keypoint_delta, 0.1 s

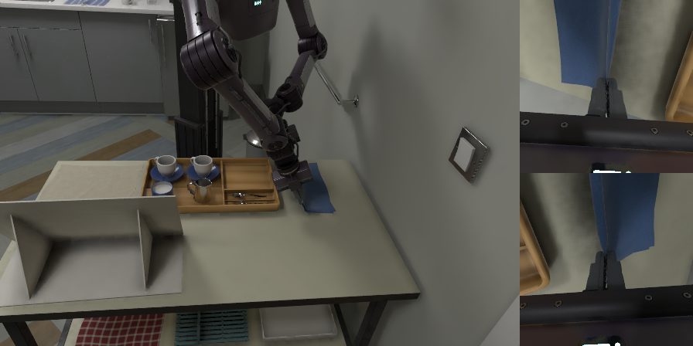R 178 719 878, 42 91 4, 90 -42 8, 2. L 159 719 1093, 42 91 3, -90 42 -8, 2. Base. Camera 758, 4 58 81, 100 -7 0

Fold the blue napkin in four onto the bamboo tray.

R490510499511494500503497499 L490509498510496501502499500 B500500500
